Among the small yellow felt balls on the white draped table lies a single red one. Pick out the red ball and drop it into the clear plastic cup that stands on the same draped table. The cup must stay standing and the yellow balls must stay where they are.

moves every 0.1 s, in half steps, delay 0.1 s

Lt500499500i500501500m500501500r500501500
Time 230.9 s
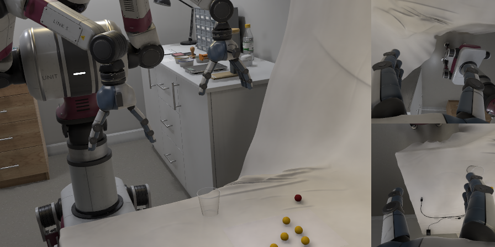C519 R447591509500600500595500531126t500425645i523574647m500574647r477574647e379497532 L518580580500600500405500469126t500576645i523426647m500426647r477426647e453477584

L509506488t500491500i500509500m500509500r500509500
L523516470t500488500i500512500m500512500r500512500
L539528448t500489500i500511500m500511500r500511500
L551536432t500491500i500511500m500511500r500511500
L558542424t500493500i500511500m500511500r500511500
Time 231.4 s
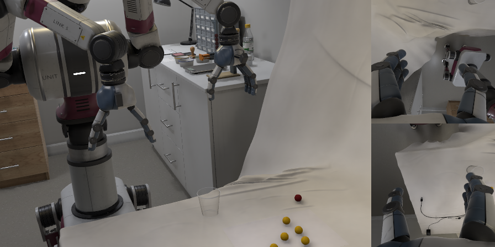C519 R447591509500600500595500531126t500425645i523574647m500574647r477574647e379497532 L524584573500600501405500469108t500564645i523439647m500439647r477439647e458479580

L557544422t500494500i500511500m500511500r500511500
L557546422t500494500i500511500m500511500r500511500
L557548422t500493499i500511500m500511500r500511500
L557552425t500492499i500511500m500511500r500511500
L555556426t500491500i500511500m500511500r500511500e552562456
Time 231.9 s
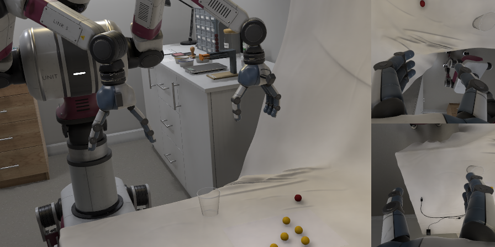C519 R447591509500600500595500531126t500425645i523574647m500574647r477574647e379497532 L539596553499600501405500469082t500555645i523455647m500455647r477455647e474490568

L554558429t500491500i500512500m500512500r500512500e550568457
L553562430t500490500i500505500m500505500r500505500e548572461
L550566433t500490500i500505500m500505500r500505500
L545572436t500490500i500504500m500504500r500504500
L542578443t500489500
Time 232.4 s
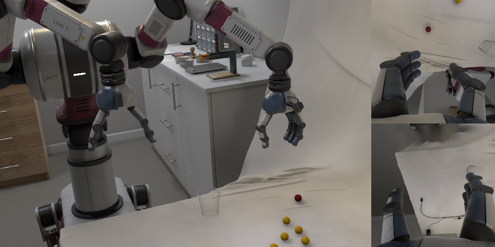C519 R447591509500600500595500531126t500425645i523574647m500574647r477574647e379497532 L553612535499600501405500469058t500542645i523467647m500467647r477467647e488509557

L538584451t500497499i500503499m500503499r500503499
L530584460t500488497i500508498m500508498r500508498
L520580473t500498500i500501500m500501500r500501500
L511564484t500490498i500504499m500504499r500504499
L505546494t500500501i500496501m500496501r500496501
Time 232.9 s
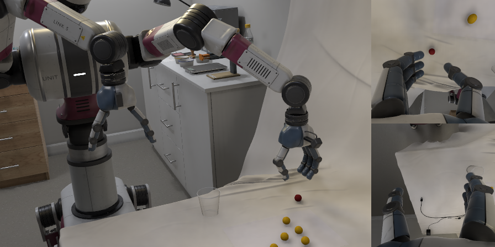C519 R447591509500600500595500531126t500425645i523574647m500574647r477574647e379497532 L560633525499600501405500469042t500532644i523473646m500473646r477473646e499530552

L502528496
hold
L500502500
hold
hold
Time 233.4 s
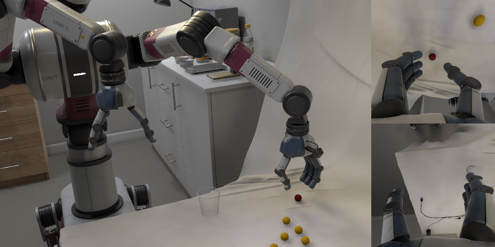C519 R447591509500600500595500531126t500425645i523574647m500574647r477574647e379497532 L561637524500600500405500469044t500531645i523470647m500470647r477470647e501535552

L501520502
L503538500
L503544500
L500538500
L498526501
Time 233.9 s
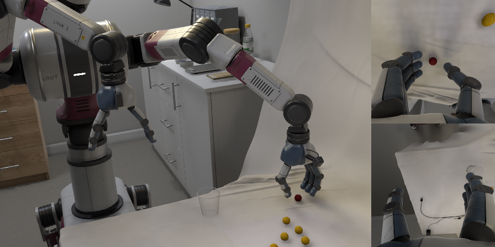C519 R447591509500600500595500531126t500425645i523574647m500574647r477574647e379497532 L561644525500600500405500469045t500532645i523469647m500469647r477469647e502539552

L500516500
hold
hold
hold
Lt500496500i500504500m500504500r500504500
Lt500488500i500512500m500512500r500512500
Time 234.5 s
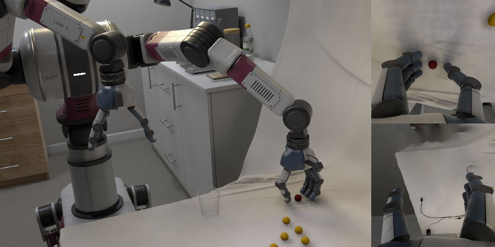C519 R447591509500600500595500531126t500425645i523574647m500574647r477574647e379497532 L561647525500600500405500469045t500531645i523470647m500470647r477470647e503542552

Lt500488500i500512500m500512500r500512500
Lt500488500i500512500m500512500r500512500
Lt500494500i500505500m500505500r500505500
Lt500496499i500503499m500503499r500503499
Lt500497500i500504500m500504500r500504500
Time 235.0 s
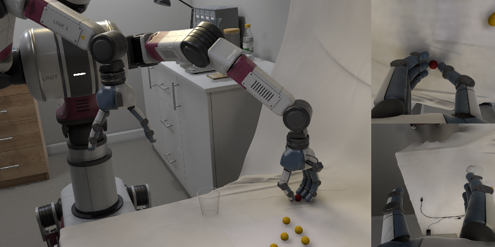C519 R447591509500600500595500531126t500425645i523574647m500574647r477574647e379497532 L561647525500600500405500469019t500519645i523483647m500483647r477483647e503542552

Lt500498499i500502499m500502499r500502499
Lt500495498i500503499m500504499r500503499
Lt500491497i500503499m500505498r500503499
Lt500491497i500503499m500506498r500503499
Li500503499m500507498
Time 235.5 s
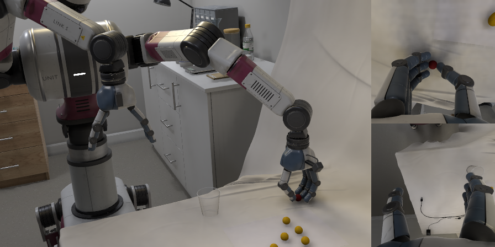C519 R447591509500600500595500531126t500425645i523574647m500574647r477574647e379497532 L561647525500600500405500469015t500515644i523487646m500483647r477487646e503542552

Lm500508498r500502500
Li500502500m500509497r500502500
hold
Lm500509497
L500492500i500501500m500509497
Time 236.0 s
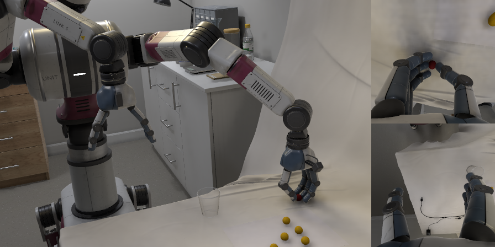C519 R447591509500600500595500531126t500425645i523574647m500574647r477574647e379497532 L561647525500600500405500469013t500513644i523490645m500483647r477490645e503542552

L500474500m500509497r500501500e489484498
L492452499t500494498
L480434497498500501500
L462428496498500504500
L440430493499500506500i500501500
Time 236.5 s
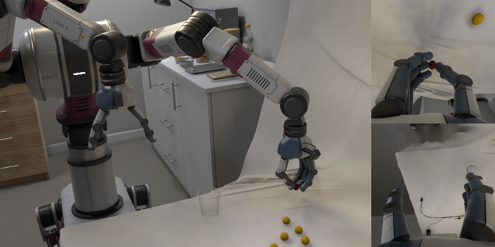C519 R447591509500600500595500531126t500425645i523574647m500574647r477574647e379497532 L558637524499600499405499469011t500513644i523491645m500484647r477491645e500535552

L420440490499500508500m500510497
L409452488499500508500
L403466487499500508500e434450495
L399476485499500508500
L396486485499500508500
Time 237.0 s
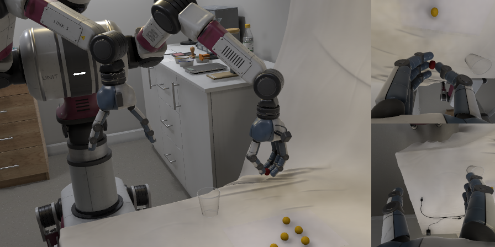C519 R447591509500600500595500531126t500425645i523574647m500574647r477574647e379497532 L539624522494600497405494469011t500513644i523491645m500485647r477491645e486518551

L396490485497500510500
L396498488497500510500
L396506485499500508500
L405516486500500507500e447498492
L422524489e462502493
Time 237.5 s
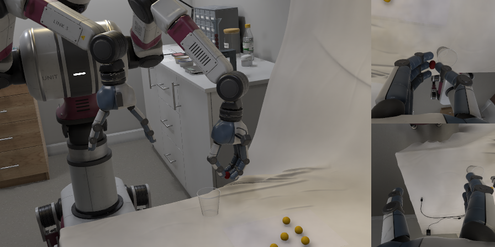C519 R447591509500600500595500531126t500425645i523574647m500574647r477574647e379497532 L509623517487599495406486469010t500513644i523492645m500485647r477491645e471510551

L446528495e486500498
L470526497e506500501
L489518498e510502500
hold
L498502501
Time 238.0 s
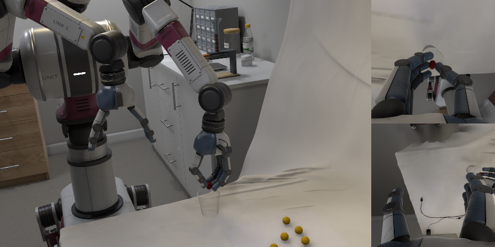C519 R447591509500600500595500531126t500425645i523574647m500574647r477574647e379497532 L499629516486599495406485469010t500513644i523492645m500485647r477491645e467510550

hold
hold
L500498500t500496499m500507498r500501500
L502498499t500499500m500502499r500501500
L502496499t500501500i500499500m500499500r500499500
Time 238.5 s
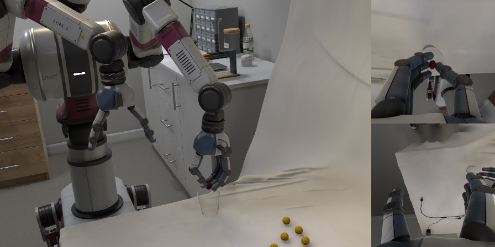C519 R447591509500600500595500531126t500425645i523574647m500574647r477574647e379497532 L499629516486599495406485469010t500513644i523492645m500485647r477491645e467510550

L501492502t500502500i500497500m500498500r500497500
L502478503t500503500i500496500m500497500r500495500
L507460502t500504499i500495500m500496499r500495500
L510432503t500513500i500485501m500489499r500486501
L514410505t500521501i500478502m500482500r500480502
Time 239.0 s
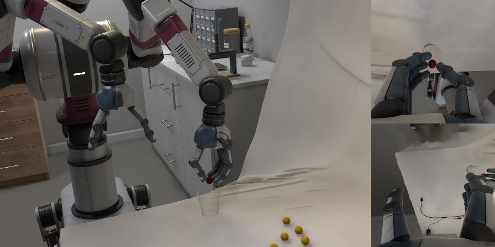C519 R447591509500600500595500531126t500425645i523574647m500574647r477574647e379497532 L500622516486599495406485469018t500517644i523487645m500481647r477487645e466507552

L512410503t500527501i500476502m500478500r500472501
L511430504t500525501i500476501m500479500r500476501
L506462501i500483500r500483500
hold
hold
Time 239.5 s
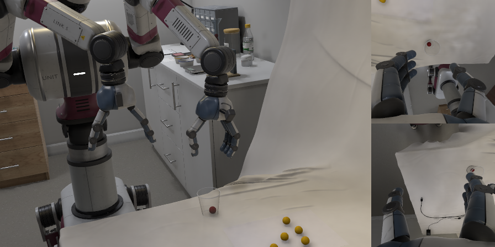C519 R447591509500600500595500531126t500425645i523574647m500574647r477574647e379497532 L503606517486599495406485469072t500545645i523457647m500455647r477457647e462498558

L500500500
hold
hold
Lr500499500
hold
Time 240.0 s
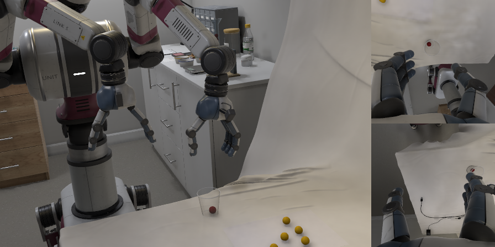C519 R447591509500600500595500531126t500425645i523574647m500574647r477574647e379497532 L503605517486599495406485469079t500549645i523453647m500453647r477453647e462498558

hold
hold
hold
hold
hold
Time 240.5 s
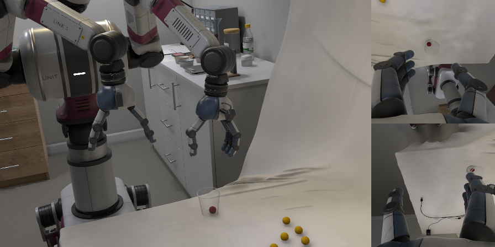C519 R447591509500600500595500531126t500425645i523574647m500574647r477574647e379497532 L503605517486599495406485469079t500549645i523453647m500453647r477453647e462498558

done
